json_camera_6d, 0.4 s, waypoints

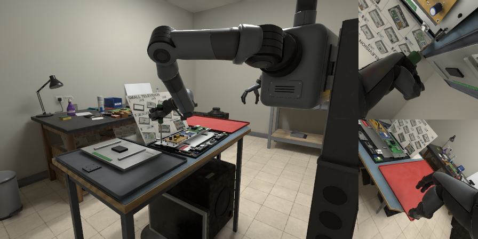R 507 -124 1379, 1 98 22, -98 -4 22, 63, tips 16 7 123, 27 86 125, 6 86 125, -16 86 121. L -162 -8 965, -93 29 -24, 19 -18 -96, 0, tips 23 -35 94, 25 -41 68, 6 -39 66, -13 -36 59. Base. Camera 370, -1 -98 -22
{"right": {"position": [0.507, -0.124, 1.379], "rotation": [-0.222, 0.216, -0.951, -0.975, -0.036, 0.219], "gripper": 0.063, "thumb": [0.016, 0.007, 0.123], "index": [0.027, 0.086, 0.125], "middle": [0.006, 0.086, 0.125], "ring": [-0.016, 0.086, 0.121]}, "left": {"position": [-0.162, -0.008, 0.965], "rotation": [0.327, 0.938, -0.114, 0.188, -0.183, -0.965], "gripper": 0.000, "thumb": [0.023, -0.035, 0.094], "index": [0.025, -0.041, 0.068], "middle": [0.006, -0.039, 0.066], "ring": [-0.013, -0.036, 0.059]}, "base": [0.000, 0.000, 0.000]}

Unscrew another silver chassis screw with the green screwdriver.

{"right": {"position": [0.507, -0.124, 1.380], "rotation": [-0.222, 0.215, -0.951, -0.975, -0.036, 0.219], "gripper": 0.062, "thumb": [0.017, 0.008, 0.123], "index": [0.027, 0.085, 0.125], "middle": [0.006, 0.087, 0.125], "ring": [-0.016, 0.086, 0.121]}, "left": {"position": [-0.155, -0.002, 0.946], "rotation": [0.398, 0.917, -0.005, 0.468, -0.208, -0.859], "gripper": 0.000, "thumb": [0.023, -0.036, 0.094], "index": [0.024, -0.041, 0.066], "middle": [0.006, -0.041, 0.059], "ring": [-0.013, -0.037, 0.058]}, "base": [0.000, 0.000, 0.000]}
